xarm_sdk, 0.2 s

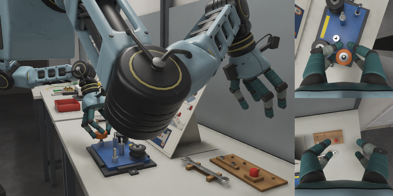R 403 -426 225, 43 -20 -88, -42 -91 0, 59, tips 19 -38 131, 19 38 131, -19 38 131, -19 -38 131. L 283 42 75, 0 -48 -88, -100 0 0, 7, tips 19 15 128, 19 -9 126, -19 -27 131, -19 27 131. Base. Camera -180 -676 353, 67 72 -19, 73 -68 0
right.set_servo_cartesian([403.1, -426.2, 225.1, 179.8, -27.9, -24.6])
right.set_gripper_position(449)
right.move_thumb(18.8, -37.7, 131.0)
right.move_index(18.6, 37.5, 130.8)
right.move_middle(-18.6, 38.2, 131.2)
right.move_ring(-18.6, -38.3, 131.0)
left.set_servo_cartesian([283.1, 41.8, 75.2, 179.9, -28.9, -89.9])
left.set_gripper_position(57)
left.move_thumb(18.6, 14.5, 127.9)
left.move_index(18.6, -9.2, 126.5)
left.move_middle(-18.6, -26.5, 131.3)
left.move_ring(-18.6, 27.1, 131.2)
base.move(0.0, 0.0, 0.0)

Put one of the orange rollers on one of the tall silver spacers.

right.set_servo_cartesian([403.0, -426.0, 225.2, 179.8, -28.0, -24.5])
right.set_gripper_position(451)
right.move_thumb(18.7, -37.9, 131.0)
right.move_index(18.6, 37.6, 130.9)
right.move_middle(-18.6, 37.9, 131.2)
right.move_ring(-18.6, -38.1, 131.0)
left.set_servo_cartesian([283.3, 41.8, 68.9, 180.0, -28.8, -89.9])
left.set_gripper_position(56)
left.move_thumb(18.6, 15.1, 128.0)
left.move_index(18.6, -9.1, 126.5)
left.move_middle(-18.6, -7.4, 125.0)
left.move_ring(-18.6, 8.1, 125.6)
base.move(-0.1, 0.1, 0.0)
